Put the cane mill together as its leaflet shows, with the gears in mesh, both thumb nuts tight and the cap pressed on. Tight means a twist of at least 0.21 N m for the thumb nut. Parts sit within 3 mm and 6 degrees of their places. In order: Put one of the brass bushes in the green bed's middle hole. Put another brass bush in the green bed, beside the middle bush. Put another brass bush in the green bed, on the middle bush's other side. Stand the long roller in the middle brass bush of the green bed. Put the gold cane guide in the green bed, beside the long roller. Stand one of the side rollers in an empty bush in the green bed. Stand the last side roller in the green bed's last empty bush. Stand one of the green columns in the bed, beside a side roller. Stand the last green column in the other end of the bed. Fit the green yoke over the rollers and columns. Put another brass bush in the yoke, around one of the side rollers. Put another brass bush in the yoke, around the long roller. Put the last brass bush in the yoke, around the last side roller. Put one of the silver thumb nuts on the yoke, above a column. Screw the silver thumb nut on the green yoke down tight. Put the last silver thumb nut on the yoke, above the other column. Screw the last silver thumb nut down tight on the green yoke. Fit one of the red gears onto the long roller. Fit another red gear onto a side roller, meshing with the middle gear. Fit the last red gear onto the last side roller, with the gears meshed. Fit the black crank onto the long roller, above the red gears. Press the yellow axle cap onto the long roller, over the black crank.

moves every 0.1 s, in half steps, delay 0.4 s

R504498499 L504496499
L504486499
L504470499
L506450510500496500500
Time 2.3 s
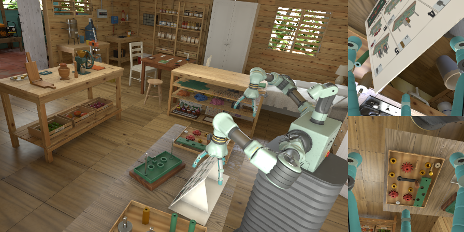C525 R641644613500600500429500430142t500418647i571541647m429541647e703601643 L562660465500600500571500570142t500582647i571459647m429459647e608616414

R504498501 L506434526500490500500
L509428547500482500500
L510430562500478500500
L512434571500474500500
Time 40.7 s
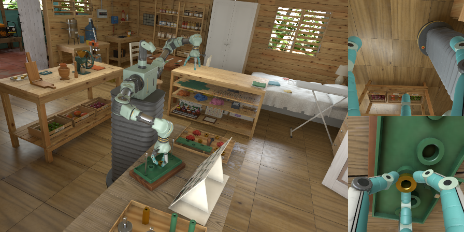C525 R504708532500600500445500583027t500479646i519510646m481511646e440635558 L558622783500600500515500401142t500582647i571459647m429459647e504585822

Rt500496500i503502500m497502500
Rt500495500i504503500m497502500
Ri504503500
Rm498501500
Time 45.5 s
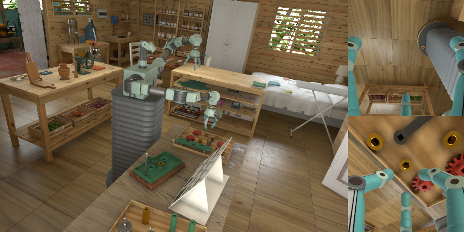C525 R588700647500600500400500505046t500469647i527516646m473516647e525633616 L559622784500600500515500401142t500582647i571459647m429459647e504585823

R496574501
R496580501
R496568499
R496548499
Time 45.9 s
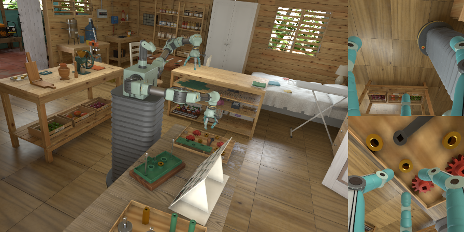C525 R588702647500600500400500505046t500469647i527516646m473516647e525633616 L559622784500600500515500401142t500582647i571459647m429459647e504585823

R498522500
hold
hold
hold
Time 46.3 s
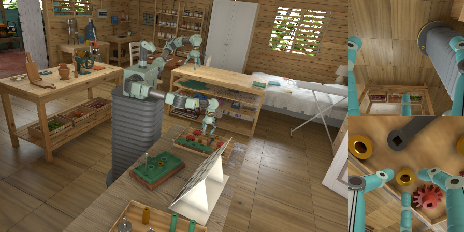C525 R588716647500600500400500505046t500469647i527516646m473516647e525642617 L559622784499600500515500401142t500582647i571459647m429459647e504585823

hold
R496500499
Rt500505500i497498500m504498500
R496500499m505497500
Rt500505500i496498500
Rt500505500i496498500m505497500
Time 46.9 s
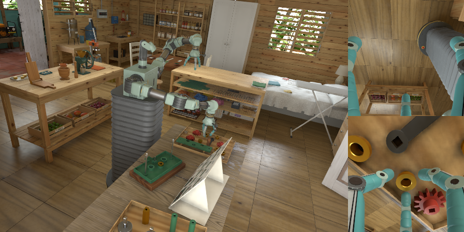C525 R588718648500600500400500505046t500469647i527516646m473516647e525644618 L559622784500600500515500401142t500582647i571459647m429459647e504585823

Rt500505500i496498500m505497500
Rt500505500i496498500m505497500
Rt500501499i500499500m501499499
Rt500507497i493495497m508495496
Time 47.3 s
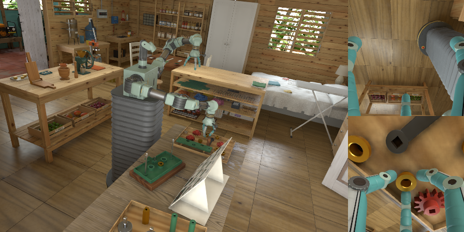C525 R588718648500600500400500505036t500475647i523514646m477513647e525644618 L559622784500600500515500401142t500582647i571459647m429459647e504585823

Rt500513494i485491493m516491492
Rt500517492i479488489m520488489
hold
Ri481489490
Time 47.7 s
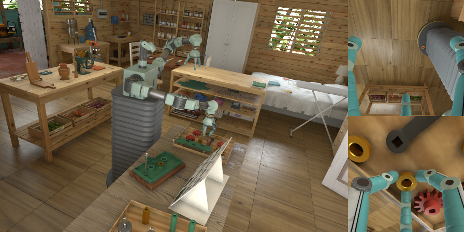C525 R588718648500600500400500505031t500477647i522513647m480512647e525644618 L559622784500600500515500401142t500582647i571459647m429459647e504585823

R496494499m520489489
R498476500t500515493
R495456497
R484432482500504500500
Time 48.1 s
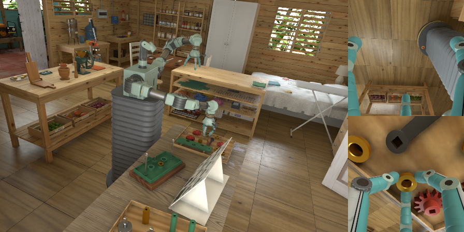C525 R588718648500600500400500505027t500479646i519512646m481510646e525645618 L559622784500600500515500401142t500582647i571459647m429459647e504585823

R465420459500510500500
R439422426500520500500
R419432399500526500500
R407438381500532500500
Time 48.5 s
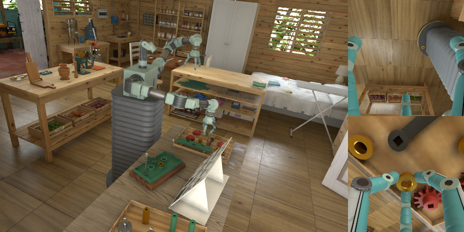C525 R588714647500600500400500505027t500479646i519512646m481510646e525643618 L559622784499600500515500401142t500582647i571459647m429459647e504585823

R406438377502532500500
R405438379501534502500i482488490m520490489
R404440383500532502500
R402440382500532502500
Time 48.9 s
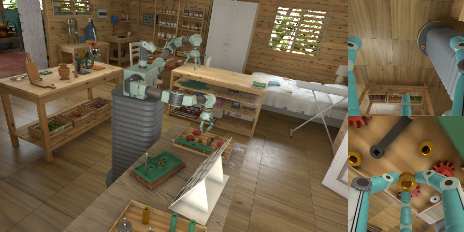C525 R577701634501600499401501517027t500479646i519512646m481510646e518633602 L559622784499600500515500401142t500582647i571459647m429459647e504585823

R402440382500532502500
R401440380500534502500
R400440382500532502500
R400440382500532500500
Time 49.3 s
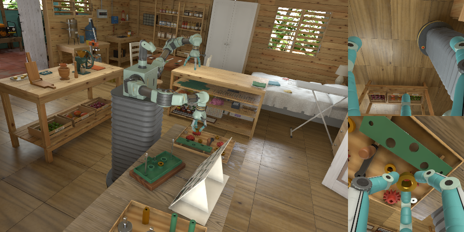C525 R561690613501600500407501537027t500479646i520512646m482511646e500627582 L559622783499600500515500401142t500582647i571459647m429459647e504585823

R404440383500532500500
R404438385500532500500
R403438387500532502500
R401440386500532502500
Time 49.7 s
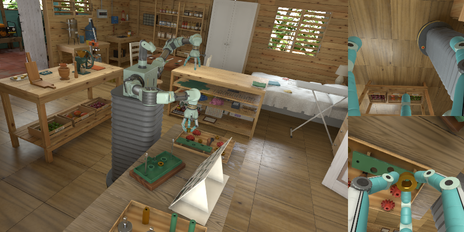C525 R543680591500600500416501555027t500479646i520512646m482511646e479621568 L558622783500600500515500401142t500582647i571459647m429459647e504585823

R404454385500532502500
R410500393500530502500
R424556406500526502500
R445604429500520502500
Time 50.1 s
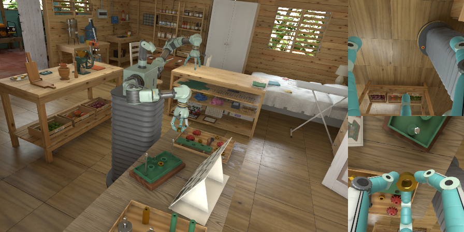C525 R526669570501600500429500570027t500479646i520512646m482511646e458618562 L558622783500600500515500401142t500582647i571459647m429459647e504585823

R466624453498514500500i482487489
R485626478498506500500
R495618495
R500596502
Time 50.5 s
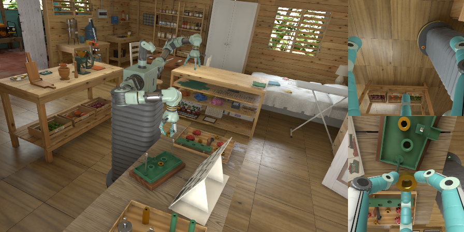C525 R511672552500600500443500582027t500479646i520512646m482511646e443621559 L558622783500600500515500401142t500582647i571459647m429459647e504585823

R499572504
R500540502
hold
R498500501
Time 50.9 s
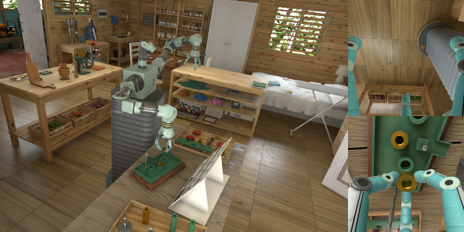C525 R508695547500600500446500584027t500479646i520511646m482511646e439630558 L559622783500600500515500401142t500582647i571459647m429459647e504585822

hold
hold
hold
hold
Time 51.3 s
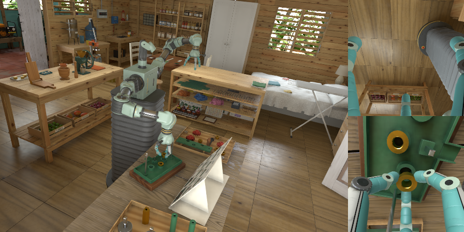C525 R508702547500600500446500584027t500479646i520511646m482511646e439633558 L558622783500600500515500401142t500582647i571459647m429459647e504585822

R500496502
R499496504
Ri481488489m518489490
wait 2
R500506500
R500514498
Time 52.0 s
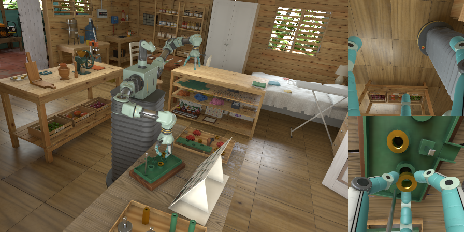C525 R508702548500600500446500584027t500479646i520512646m482511646e439633558 L558622783500600500515500401142t500582647i571459647m429459647e504585822

R500520498
R498518500
R498516501
R498512501
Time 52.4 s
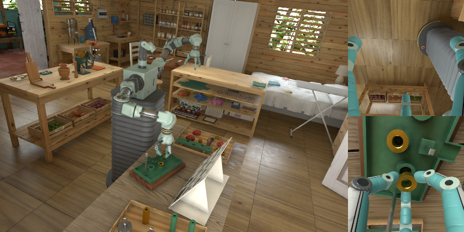C525 R509703548500600500446500584027t500479646i520512646m482510646e439633558 L558622783500600500515500401142t500582647i571459647m429459647e504585822

R497506503
hold
hold
hold
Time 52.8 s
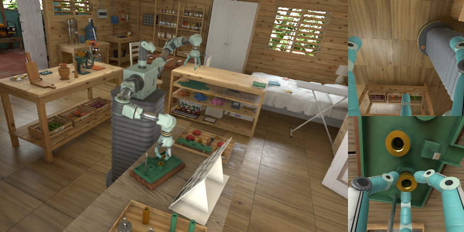C525 R509707547500600500446500584027t500479646i520512646m482510646e440634558 L558622783500600500515500401142t500582647i571459647m429459647e504585822

R498502501
R498506501t500512495i486490492m514493493
R498506501t500504499i495497498m505497498
Rt500499500i501500500m499500500
Rt500498500i502501500m498501500
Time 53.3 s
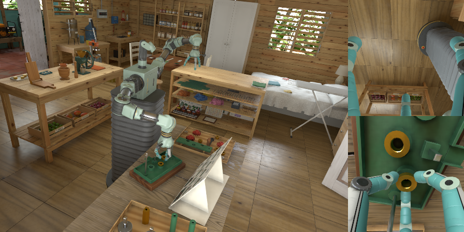C525 R509708547500600500446500584027t500479646i520512646m482510646e440635558 L558622783500600500515500401142t500582647i571459647m429459647e504585822

Rt500497500i502502500m498502500
Rt500496500i503502500m497502500
hold
Ri501500500
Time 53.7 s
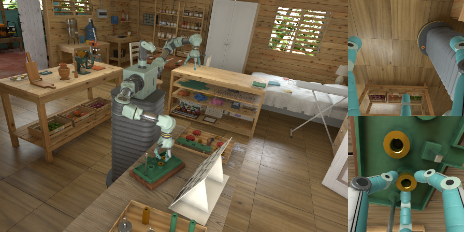C525 R509709547500600500446500584031t500477647i521512646m480511646e440635558 L558622783500600500515500401142t500582647i571459647m429459647e504585822

Rt500499500m498501500
Rt500499500m498501500
R498494501t500499500i501500500m498501500
R498476501t500499500m499501500
R498452501i501501501
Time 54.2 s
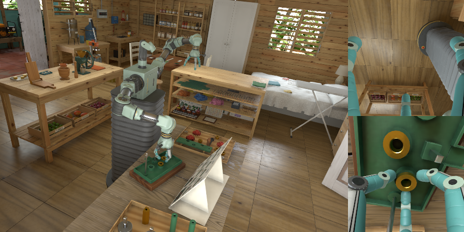C525 R508709547500600500446500584038t500473647i524514646m477513646e440635558 L558622783500600500515500401142t500582647i571459647m429459647e504585822

R498418501
R498390501
R501360502e503456503
R510346511500502500500e518446504
R537364544500504500500e546440507
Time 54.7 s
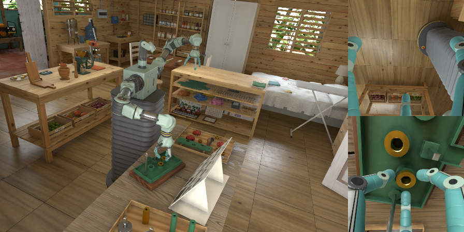C525 R508706547500600500446500584041t500472647i525514646m475514646e440634558 L558622783500600500515500401142t500582647i571459647m429459647e504585822

R567398582500506502500e576448510
R593454612500508502500e598466513
R603500623500510502500e611488516
R602532627502510500500e614502521
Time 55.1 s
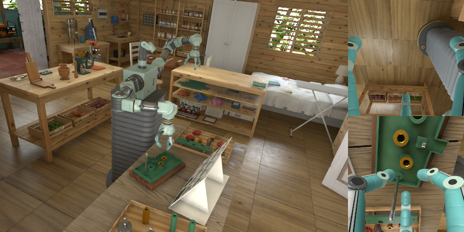C525 R509683548501600500446501584041t500471647i525515647m475514646e439628558 L558622783500600500515500401142t500582647i571459647m429459647e504585822

R600542626502510500500
R598546626502510499500
R600546624500510498500
R601546622500508498500
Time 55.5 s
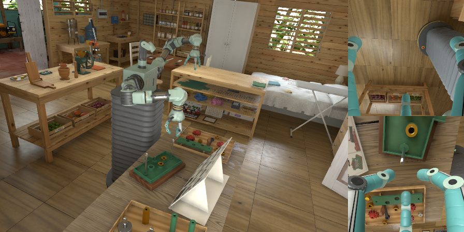C525 R526673567500600499451501587041t500471647i525515647m475514646e459621561 L559622783500600500515500401142t500582647i571459647m429459647e504585822

R601544622500508498500
R599546622500510498500
R597546621500510498500
R594546617500510498500
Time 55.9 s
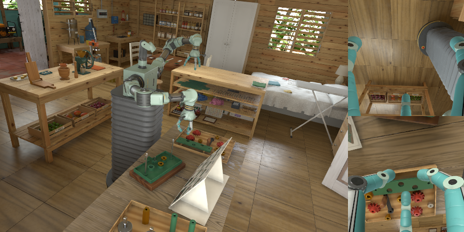C525 R544681590499600499457500590042t500471647i525515647m475514646e481624569 L558622783500600500515500401142t500582647i571459647m429459647e504585822

R586548607500508498500t500498500i502501500m498501500
R560548576
R532548540500502498500t500498500
R509532512
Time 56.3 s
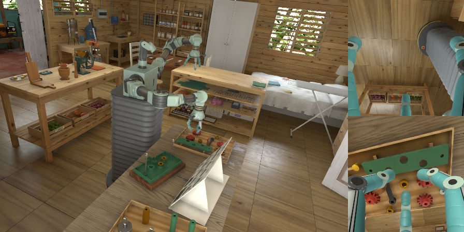C525 R561689609499600499461500592042t500471647i525515647m475514646e497628579 L559622784500600500515500401142t500582647i571459647m429459647e504585823

hold
hold
hold
hold
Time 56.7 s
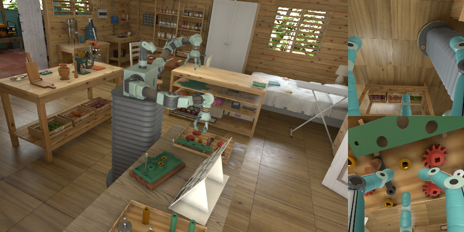C525 R573698624499600499465500594045t500470647i527516647m474515646e510634592 L559622784499600500515500401142t500582647i571459647m429459647e504585823

hold
hold
R495498497
R495498495
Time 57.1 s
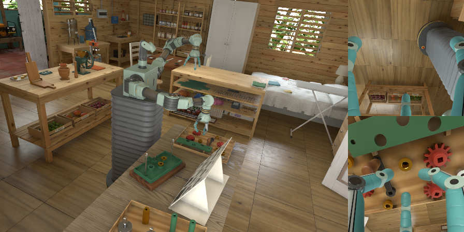C525 R574700625500600500465500594046t500469647i527516647m473515646e511636592 L558622783500600500515500401142t500582647i571459647m429459647e504585823

hold
hold
hold
R497522497
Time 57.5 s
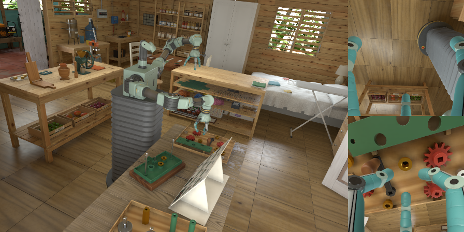C525 R574700625500600500465500594046t500469647i527516647m473515646e511636592 L559622784499600500515500401142t500582647i571459647m429459647e504585823

R497548497
R497574495
R499580494
R499570494
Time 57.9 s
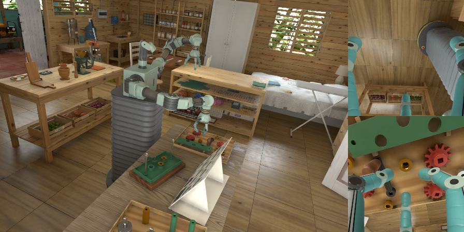C525 R574700624500600500465500594046t500469647i527516647m473515646e511636592 L559622784500600500515500401142t500582647i571459647m429459647e504585823

R497550497
R496524501
R496508501
hold
